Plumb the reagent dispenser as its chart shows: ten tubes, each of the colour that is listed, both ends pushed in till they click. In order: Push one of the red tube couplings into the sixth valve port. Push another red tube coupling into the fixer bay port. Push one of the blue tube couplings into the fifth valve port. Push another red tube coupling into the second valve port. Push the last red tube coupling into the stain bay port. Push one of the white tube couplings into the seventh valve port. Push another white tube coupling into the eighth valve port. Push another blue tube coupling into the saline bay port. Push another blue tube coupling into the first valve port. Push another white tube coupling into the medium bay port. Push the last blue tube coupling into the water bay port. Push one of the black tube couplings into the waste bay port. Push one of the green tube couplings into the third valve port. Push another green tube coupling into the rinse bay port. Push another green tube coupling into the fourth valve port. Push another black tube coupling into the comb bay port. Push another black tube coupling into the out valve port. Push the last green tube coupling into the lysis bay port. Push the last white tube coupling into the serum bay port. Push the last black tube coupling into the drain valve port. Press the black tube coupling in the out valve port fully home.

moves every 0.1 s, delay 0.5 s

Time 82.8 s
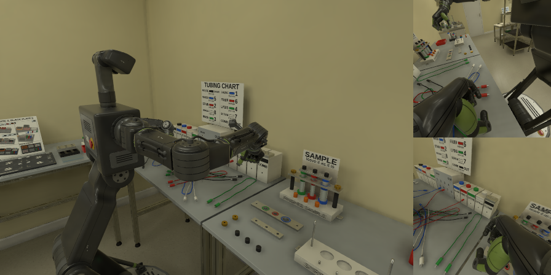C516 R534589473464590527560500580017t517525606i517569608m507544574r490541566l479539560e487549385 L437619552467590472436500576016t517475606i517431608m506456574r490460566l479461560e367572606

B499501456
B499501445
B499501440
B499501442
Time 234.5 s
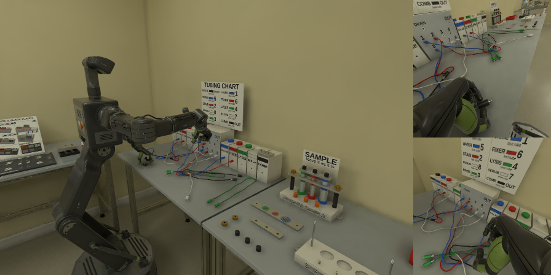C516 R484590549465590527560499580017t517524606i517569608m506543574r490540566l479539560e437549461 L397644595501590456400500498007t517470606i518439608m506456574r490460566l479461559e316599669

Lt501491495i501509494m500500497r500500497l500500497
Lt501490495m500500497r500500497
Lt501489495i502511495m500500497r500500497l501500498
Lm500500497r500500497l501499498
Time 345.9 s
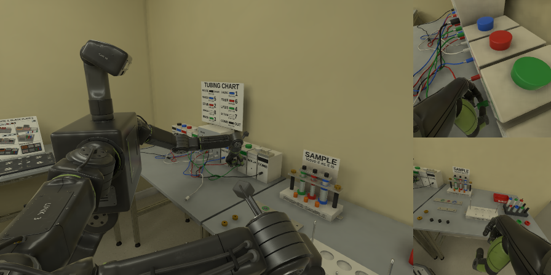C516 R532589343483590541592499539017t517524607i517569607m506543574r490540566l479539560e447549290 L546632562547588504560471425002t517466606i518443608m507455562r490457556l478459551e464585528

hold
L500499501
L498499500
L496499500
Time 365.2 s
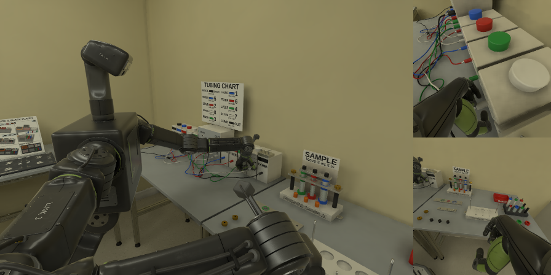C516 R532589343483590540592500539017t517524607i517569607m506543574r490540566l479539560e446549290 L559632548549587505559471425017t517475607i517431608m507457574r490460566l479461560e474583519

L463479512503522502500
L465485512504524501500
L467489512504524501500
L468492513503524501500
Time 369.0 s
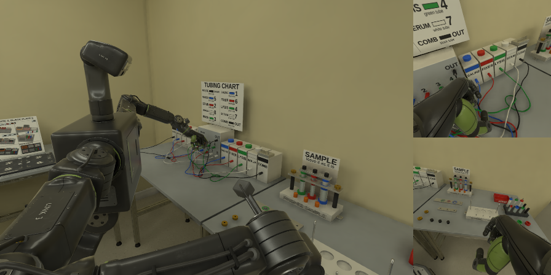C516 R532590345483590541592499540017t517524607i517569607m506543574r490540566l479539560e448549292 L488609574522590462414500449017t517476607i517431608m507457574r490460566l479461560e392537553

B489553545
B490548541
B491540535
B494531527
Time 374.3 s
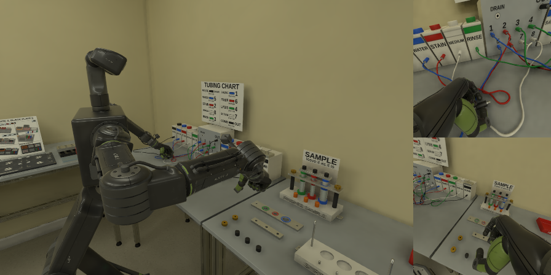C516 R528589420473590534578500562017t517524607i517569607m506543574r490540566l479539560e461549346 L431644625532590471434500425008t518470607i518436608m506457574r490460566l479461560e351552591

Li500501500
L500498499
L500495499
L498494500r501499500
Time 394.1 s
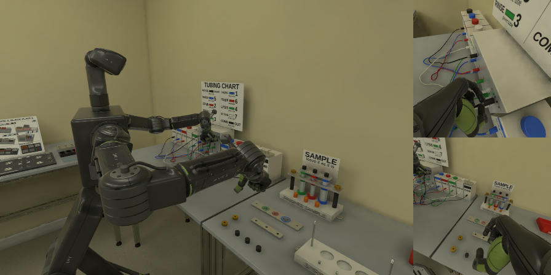C516 R528589419473590535578499562017t517524607i517569607m506543574r490540566l479539560e461549346 L510608603559581509559466427000t516462604i520443610m507455563r490457556l478458551e423573580

Lt501513503i498487500m500500506
L496498500t500508502i499494500r500500502l500500502
L492494502t500503500m500501502
L487488504i500501500r500500502l501500502e490494508
L478482509r500500502l501500502e482491513
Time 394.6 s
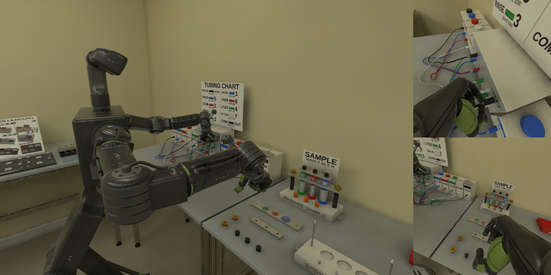C516 R529590420473590534578500562017t517524607i517569607m506543574r490540566l479539560e460549345 L511607602559580509558465426003t517466605i519439607m507456570r490459562l479461555e422573581

L469479515r500500502
L464480521
L464485524l500500501
L463488526
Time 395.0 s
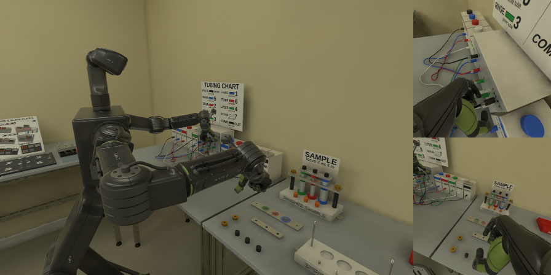C516 R528590420473590535578499562017t517524607i517569607m506543574r490540566l479539560e460549345 L508605603559580509558466426018t517476607i517430607m507456574r490460564l478461557e420572583

L463491521499501501500
L465493505498501502500
L469495488498501502500e476495506
L481496471498501502500e489496503
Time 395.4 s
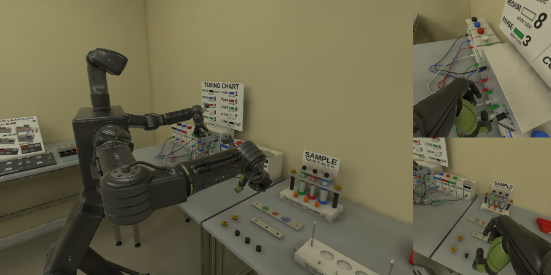C516 R528589420473590535578499562017t517524607i517569607m506543574r490540566l479539560e460549345 L496597610559580510558466426017t517476606i517431608m507457574r490460566l479461559e407569590

L494498460
L503499458499500502500
L505499461499501502500
L505499470499501501500
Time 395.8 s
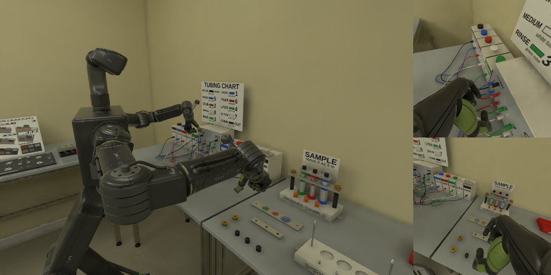C516 R528589420473590534578500562017t517524607i517569607m506543574r490540566l479539560e460549345 L480594615558581507558465426017t517476606i517431608m507457574r490460566l479461560e393567593

L503499480
L500499490
hold
hold
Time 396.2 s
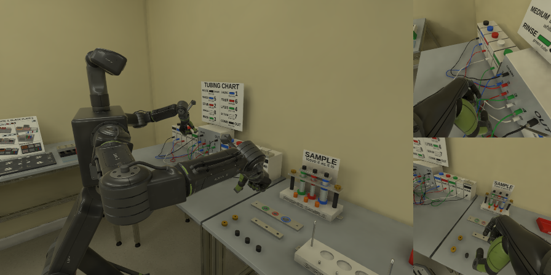C516 R528589420473590534578500562017t517524607i517569607m506543574r490540566l479539560e461549346 L478593599556583506558466426017t517476606i517431608m507457574r490460566l479461560e397568592

hold
hold
hold
hold
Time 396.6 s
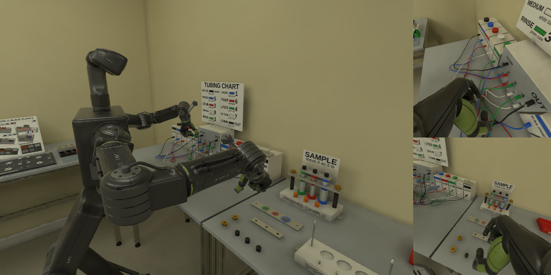C516 R528589420473590535578500562017t517524607i517569607m506543574r490540566l479539560e460549345 L479593591556583505558466426017t517476606i517431608m507457574r490460566l479461560e400569592

hold
hold
hold
hold
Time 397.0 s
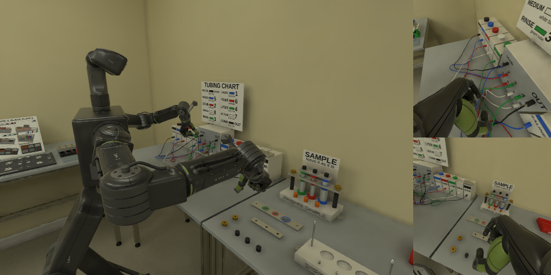C516 R528589420473590534578500562017t517524607i517569607m506543574r490540566l479539560e460549345 L479593591556583505558465426017t517476606i517431608m507457574r490460566l479461560e400569592

hold
hold
hold
hold
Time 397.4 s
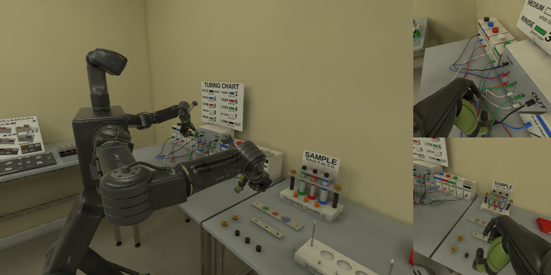C516 R528589420473590534578500562017t517524607i517569607m506543574r490540566l479539560e460549345 L479593591556583505558465426017t517476606i517431608m507457574r490460566l479461560e400569592

done
